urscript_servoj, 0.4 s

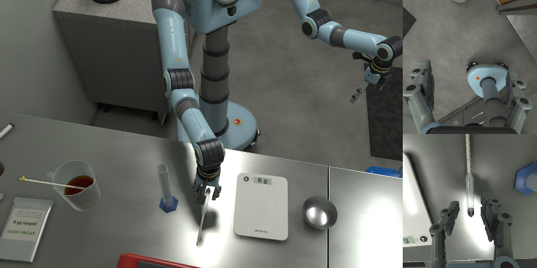R joints 54 22 51 10 -101 -150, 616 -473 56, 7 -8 -99, -71 -71 1, 36. L joints 53 0 63 0 -115 0, 614 241 78, 0 0 -100, 0 -100 0, 104. Torso joints 489. Camera 999 -750 1120, -46 31 -83, 56 83 0
servoj([0.9491, 0.3878, 0.8980, 0.1781, -1.7644, -2.6166]) # right
rq_move(166) # right
servoj([0.9224, 0.0000, 1.1074, -0.0001, -2.0063, 0.0003]) # left
rq_move(0) # left
set_torso([0.489])

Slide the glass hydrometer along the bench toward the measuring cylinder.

servoj([0.9446, 0.3827, 0.8223, 0.1820, -1.6819, -2.6244]) # right
